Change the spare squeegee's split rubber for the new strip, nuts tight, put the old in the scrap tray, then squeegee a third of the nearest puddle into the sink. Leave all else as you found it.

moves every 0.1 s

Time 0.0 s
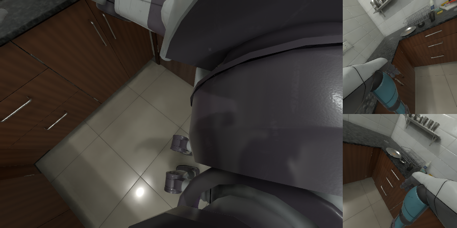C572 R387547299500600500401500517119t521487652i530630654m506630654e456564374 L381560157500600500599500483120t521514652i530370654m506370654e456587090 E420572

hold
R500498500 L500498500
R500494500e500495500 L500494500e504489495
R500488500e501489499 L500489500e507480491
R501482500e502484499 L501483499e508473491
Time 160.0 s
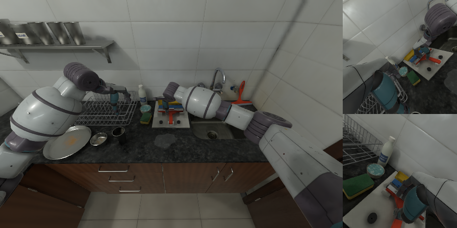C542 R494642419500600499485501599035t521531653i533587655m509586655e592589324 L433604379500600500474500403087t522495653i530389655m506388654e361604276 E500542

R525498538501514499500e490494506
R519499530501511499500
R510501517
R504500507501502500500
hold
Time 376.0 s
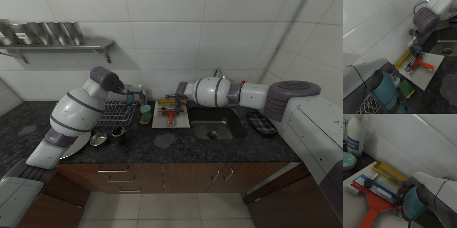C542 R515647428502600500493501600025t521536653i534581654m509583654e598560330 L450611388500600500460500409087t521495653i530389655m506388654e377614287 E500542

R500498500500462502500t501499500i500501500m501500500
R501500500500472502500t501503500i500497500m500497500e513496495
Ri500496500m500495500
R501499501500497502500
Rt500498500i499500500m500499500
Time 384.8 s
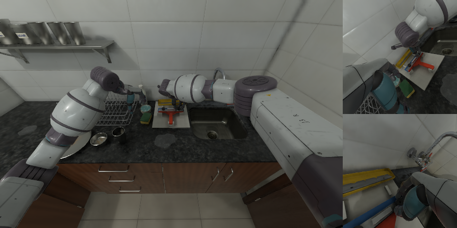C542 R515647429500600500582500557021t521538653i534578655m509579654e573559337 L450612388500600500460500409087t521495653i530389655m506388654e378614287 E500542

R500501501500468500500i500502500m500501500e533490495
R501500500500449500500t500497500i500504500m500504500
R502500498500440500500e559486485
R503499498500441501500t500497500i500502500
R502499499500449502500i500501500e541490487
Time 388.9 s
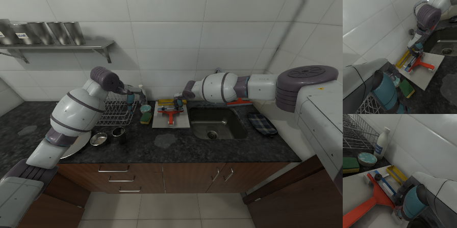C542 R515647428500600500462500593021t522538653i534579655m509580654e601549329 L450612388500600500460500409087t521495653i530389655m506388654e378614287 E500542

Ri499499500m499500500
Rt500505498i499497499m500499499
Rt501507498m500498499
Rt501506498i500496499
Rm500497499
Rt501507499i499496499
Rt501508498i499495499m500496499
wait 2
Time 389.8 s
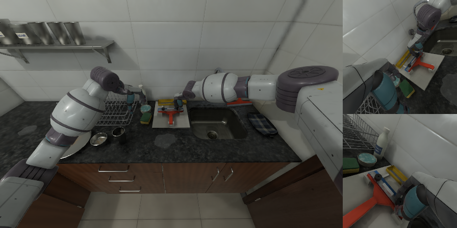C542 R516647428500600500462500593018t522539653i534578655m509578654e602549329 L450612388500600500460500409087t521495653i530389655m506388654e378614287 E500542

R499500500500510499500
R499500500500522499500
R498500499500534500500t501509498e490513504
R499500500500541500500t501510497i499495498m499496498
R499500500500544500500t502512497i499494498m499495498
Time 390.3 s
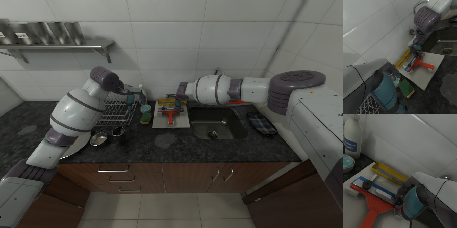C542 R515647428499600500511500599018t521539653i534578654m509578654e598553331 L450612388500600500460500409087t521495653i530389655m506388654e378614287 E500542

R499499501500545499500e463507512
R498500500500546498500t502512497
R497500500500545498500e452508512
R498501500500542498500
R499499501500536498500t502509498i499495499m500496499
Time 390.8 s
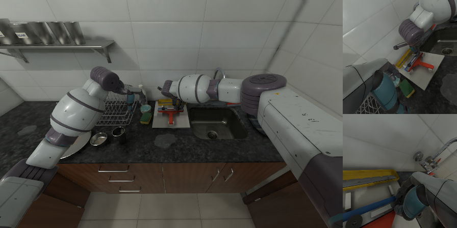C542 R515647429499600500577501564017t521540653i534578654m509578654e578557336 L450611388500600500460500409087t521495653i530389655m506388654e378614287 E500542

R499500500500521499500t501503500i500498500m500499500
R499500499500506499500t500499500i500501500m500501500
R500499499500498499500
R500499499499493499500m500501500e505494499
R500499500499473500500t500499500i500501500m500501500
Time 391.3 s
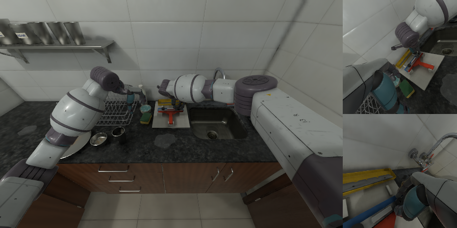C542 R514647428500600500579500561021t521538653i534580655m509579654e573559337 L450611388500600500460500409087t521495653i530389655m506388654e378614287 E500542

R501500500500452500500t500497500i500503500m500503500e551485490
R503501498500440500500
R502499498500439501500m500503500e556489484
R502499499500448502500i500500499e544491486
R501500500500458502500t500498500i499500500m501500500e529489490
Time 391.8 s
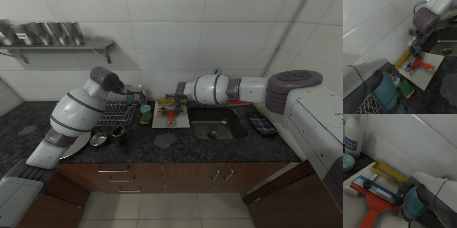C542 R515647428502600500496500600027t521536653i534582654m509583654e596552331 L450611388500600500460500409087t521495653i530389655m506388654e377614287 E500542

R500501500500464502500i500499500m500499500
R501499501500470502500t501502500e513495495
R502500500500482502500t501504500i500496500m500496500
Ri500496500m500501500
Rt500503500i500496500m500501500
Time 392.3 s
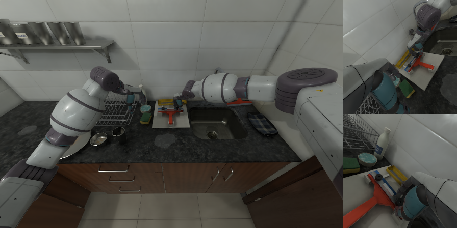C542 R515647428501600500462500593022t521538653i534579655m509582654e601550329 L450612388500600500460500409087t521495653i530389655m506388654e377614287 E500542

Rt500499500i500501500m500499500
Rt500503499i499499499m500496499
Rt500504499
Ri500497499m500497499
R501500500500503500500t501504499i500498500
R500500500500512500500t501505499i500497500m500497500
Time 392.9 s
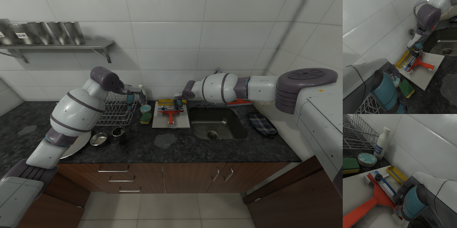C542 R515647428500600500464500593020t521539653i534579654m509580654e602550329 L450612388500600500460500409087t521495653i530389655m506388654e378614287 E500542

R500501500500523500500t501507498m500496499
R498501500500534500500t501507498i499497499e483501507
R498501500500541500500t501509498i499496499m500496498
R498500501500544499500t501510497i499495498m500495498e467502512
R499501501500545499500
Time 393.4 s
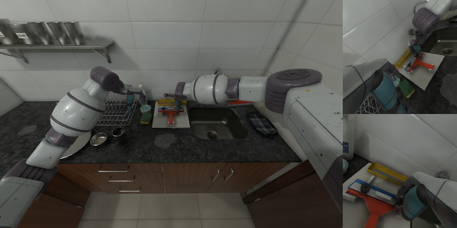C542 R515647428499600500521500598018t521540652i533578654m509579654e594552332 L450612388500600500460500409087t521495653i530389655m506388654e378614287 E500542

R499500501500545498500t502511497m500494498e456506512
R499500500500544498500
R499499500500541498500i499495499e453509509
R499501499499535499500t501508498i500496499m499496499
R499499500499520499500t500502500i500499500m500499500
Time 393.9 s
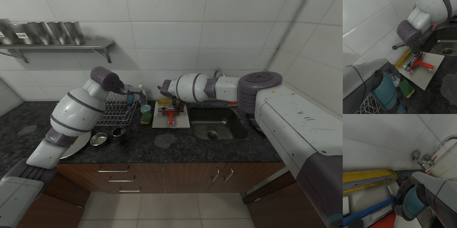C542 R515647429499600500581501559018t521540652i534578654m509579654e574556337 L450612388500600500460500409087t521495653i530389655m506388654e378614287 E500542

R500500499500505499500t500499500i500501500m500501500
R500499499500498499500
R501500499500491499500t500499500i500501500m500501500
R500501500500471499500i500501500m500501500e530489496
R501501500500450500500t500499500i500502500m500502500
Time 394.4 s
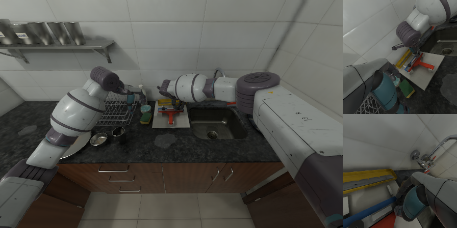C542 R515647429500600500573500569022t521538653i534580654m509581654e576555336 L450612388500600500460500409087t521495653i530389655m506388654e378614287 E500542

R503500499500440501500e560485486
R503499499500440501500i500500499
R502498499500449502500t500498500i500501500e541492486
R501501499500459502500t500498500e528492491
R500500501500464502500
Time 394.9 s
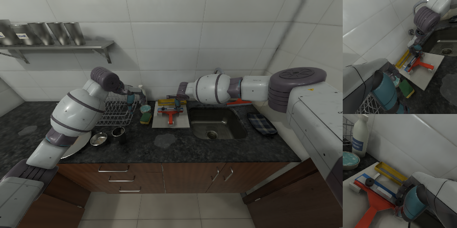C542 R515647428502600500489500599026t521536653i534581654m509582654e598550331 L450612388500600500460500409087t521495653i530389655m506388654e377614287 E500542

R500499501500470502500t501501501i500500501m500498501e512495496
R501499501500483502500t501503501i500497501m500496501
Ri500496500m500495500
Rt500501500i500499500m500499500
Rt500504499i500499499m500498499
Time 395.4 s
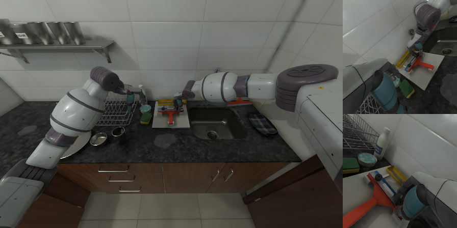C542 R515647429500600500462500593021t522537654i534579655m509579655e601548330 L450611388500600500460500409087t521495653i530389655m506388654e378614287 E500542

Rt500507498i499498499m500497498
Rt500505498i499498499
Rt501507499i500497500m500496499
R500500500500504500500t501507499
R500500499500514500500t501509498i500496499m499495498
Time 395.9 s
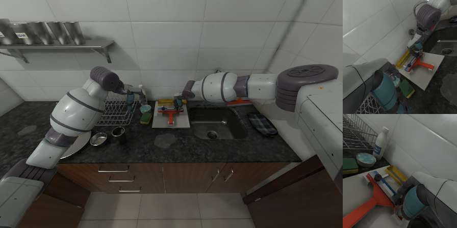C542 R515647429500600500466500594019t521539653i534578655m509579655e601548329 L450611388500600500460500409087t521495653i530389655m506388654e378614287 E500542

R499500499500525500500m499495498e494506502
R499500499500535500500t501510497i499495499m499493498e488515504
R499500500500542499500t501512497i499494499
R499500500500545499500t501513497m500492498
R498500500500545499500t501514496i499494498e461506513
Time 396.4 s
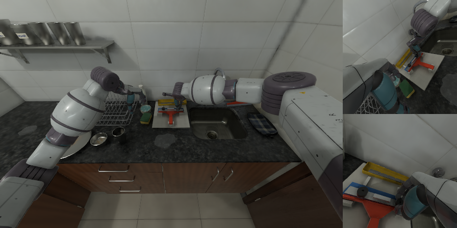C542 R515647429499600500531501595017t521539653i534577655m509578655e594554332 L450612388500600500460500409087t521495653i530389655m506388654e378614287 E500542

R498500500500545499500t501513496
R498500500500544498500t501511497i499495499m500494498
R498500500499541498500t501510497i499496499m500495498e452510510
R498500500499532498500t501506499i499497500m500497499
Rt500501500i500499500m500499500
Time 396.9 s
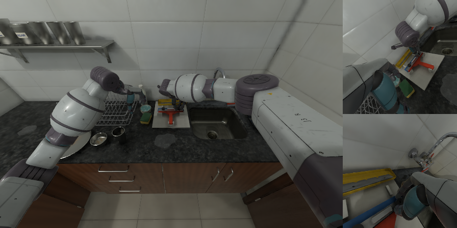C542 R515647428499600500583501556018t521539653i534577655m509578655e574558337 L450612388500600500460500409087t521495653i530389655m506388654e378614287 E500542

R500501499500503499500t500499500i500500499m499500500
R501501499500497500500i500501500m500501500
R501501499500488500500i500501500
R501500500500466500500t500499500i500502500m500502500e535489494
R502500500500447500500t500496500i500504500m500504500
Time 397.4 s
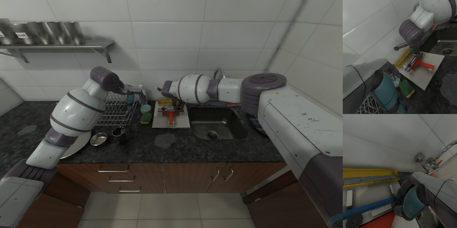C542 R515647428501600500562500578022t521537653i534579655m509580655e579557336 L450612388500600500460500409087t521495653i530389655m506388654e378614287 E500542

R503499500500439501500t500494500i500505500m500505500e559486485
R503501499500442501500i500503500
R502499500500452502500t500498500m500501500e539493487
R501499500500460502500e526490491
R500499500500464502500e517489494
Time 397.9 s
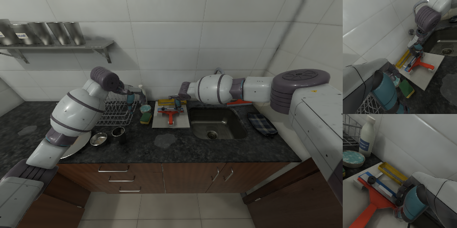C542 R515648428502600500480501598031t521532653i534583655m509584655e599551330 L450612388500600500460500409087t521495653i530389655m506388654e378614287 E500542

R500498501500473502500t500505500i500497500m500496499
R501499501500486502500t500506500i500495500m500494499
R501499501t500506500i500495500
Rt500501500i500499500m501500500
Rt500504499i499498500m500499500
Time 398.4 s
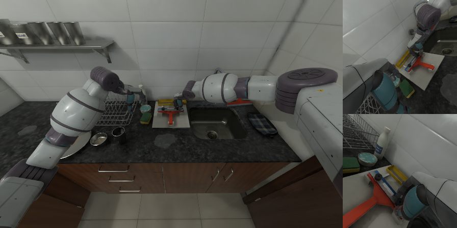C542 R516647428500600500462500592022t521537654i534579655m509579654e602550329 L450612388500600500460500409087t521495653i530389655m506388654e378614287 E500542

Rt501507498i499497499m500498499
Rt501506498
Rt501507498i500496499m500497499
Rt501507498i500495499m500496499
Rt501509498
hold
Ri499495499
Rt501510498m499496499
R500499500500506500500i499494498m499495498
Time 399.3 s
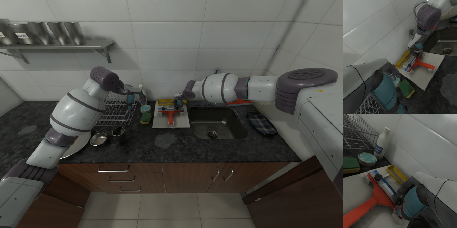C542 R516647428500600500463500593018t521539653i534578655m509578654e602550329 L450612388500600500460500409087t521495653i530389655m506388654e378614287 E500542

R499499500500516500500t501511497
R499500500500527500500t501511497i499493498m500495498e489499505
R498500500500536500500t502512497m500495498
R498499500500541499500t503514496i499493498m500494498e474502510
R498499500500544499500
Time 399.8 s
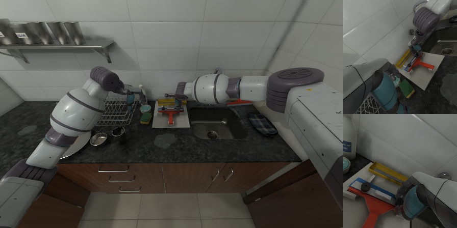C542 R515647428499600499510501600017t520540653i534577655m509577654e596551331 L450611388500600500460500409087t521495653i530389655m506388654e378614287 E500542

R498499500500545499500e459504513
R498501500500546498500i498493498
R498499501500544498500
R498501500500540498500e454511509
R499500499500530498500t502507498i499496499m500496499
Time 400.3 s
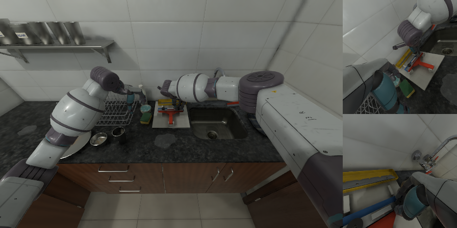C542 R515647429499600501580500561017t520540653i534578655m509577654e576555336 L450611388500600500460500409087t521495653i530389655m506388654e378613287 E500542

Rt500501500i500499500m500499500
R500499499499503499500t500499500i501500500m500501500
R500499500499497500500i500501500
R500500500500486500500t500499500m500501500
R501499500500463500500i500501500m500501500e538487494
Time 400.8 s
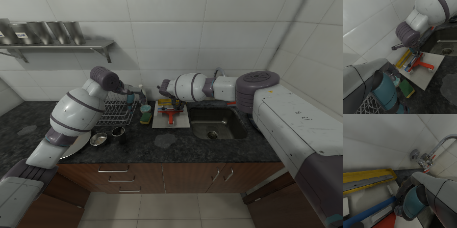C542 R515647428500600500575500566021t520538653i534580655m509579654e573556337 L450611388500600500460500409087t521495653i530389655m506388654e378614287 E500542

R502499500500446500500t500496500i500504500m500504500
R502499499500439501500i500504499m500505499e559486485
R502501498500443501500
R502499499500452502500t501498500i500501500m500501500e539493487
R501500500500461502500e525490491
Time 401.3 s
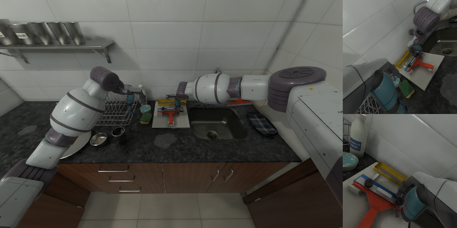C542 R515647428502600500491500600030t520534653i534584654m509584654e596550331 L450611388500600500460500409087t521495653i530389655m506388654e377614287 E500542

R501500500500465502500t501501500i500501500m500501501
R501500501500474502500t501505500i499497500m500498500e510496496
R502500501500487502500i499495500m500496500
Rt500504500
Rt500502500i500495500m500496500
